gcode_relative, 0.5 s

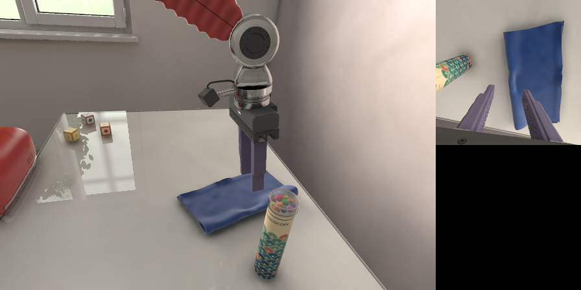R 694 -181 123, 13 -5 -99, -3 100 -5, 51. Camera 493 -580 455, 25 82 -51, 97 -25 7

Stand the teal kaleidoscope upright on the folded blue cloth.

G91 G1 X-19.7 Y-21.3 Z35.8 A-1.4 B-9.8 C-17.0 S64.8
